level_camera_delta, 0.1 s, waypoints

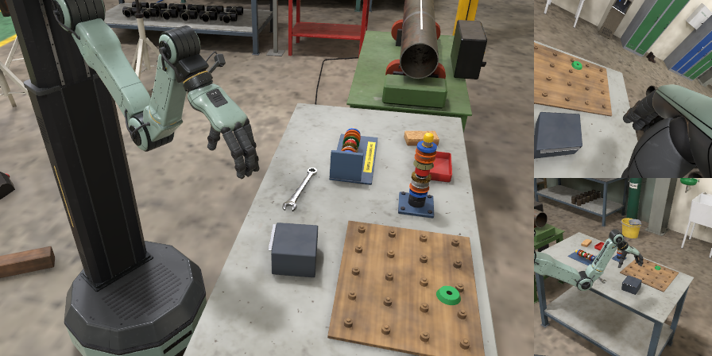R -92 584 954, 0 100 0, 71 0 -71, 115, tips 19 -13 148, 27 125 149, 5 126 150, -16 126 145. Base. Camera 894, -1 56 83, 100 2 0

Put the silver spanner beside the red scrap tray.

R500501499t500500500 B503500587
